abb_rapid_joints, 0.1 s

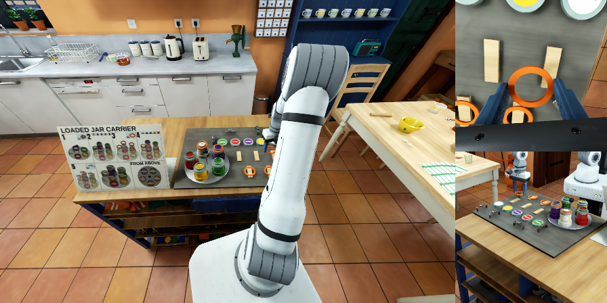R joints 31 29 110 0 42 -27, 491 -255 82, 0 0 -100, -6 -100 0, 55. Torso joints 555. Camera 0 126 686, 65 -20 -73, -29 -96 0
MoveAbsJ [30.7,28.9,109.5,0.1,41.6,-27.4], vmax, fine, tool0;
g_MoveTo 55.4;
Set_torso [555.0];

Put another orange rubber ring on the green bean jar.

MoveAbsJ [27.9,26.6,112.2,0.2,41.3,-24.8], vmax, fine, tool0;
g_MoveTo 53.4;
